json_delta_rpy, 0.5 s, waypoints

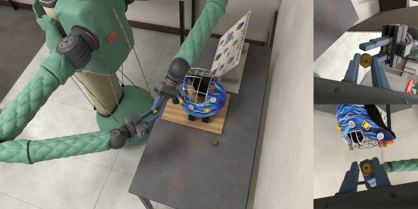R 520 -335 1007, 38 90 -20, -92 37 -10, 28. L 527 -312 1024, -23 -75 -62, -50 -45 74, 22. Base. Camera 880 -822 2044, -30 44 -85, 90 43 -10

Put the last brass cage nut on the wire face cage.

{"right": {"position": {"x": 13.7, "y": -27.5, "z": -35.0}, "rotation": {"roll": -4.9, "pitch": -1.3, "yaw": 1.0}, "grip": 0.44}, "left": {"position": {"x": 22.0, "y": 49.5, "z": 26.6}, "rotation": {"roll": 6.2, "pitch": 5.2, "yaw": 6.4}, "grip": 0.00}}
